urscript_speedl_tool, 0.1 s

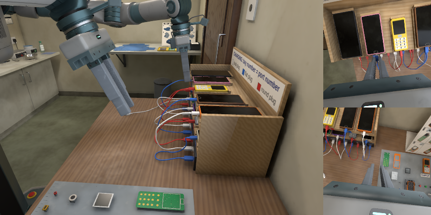R -82 195 396, 41 91 -3, -8 0 -100, 23. L 101 244 746, 17 99 -2, -8 0 -100, 11. Camera 416, 0 45 89, 100 0 0

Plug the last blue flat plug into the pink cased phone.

speedl(in_tool([0.000, 0.000, 0.000, 0.00, 0.00, 0.00]), a=5) # right
rq_move(209) # right
speedl(in_tool([0.004, -0.009, 0.002, 0.00, 0.00, 0.00]), a=5) # left
rq_move(255) # left
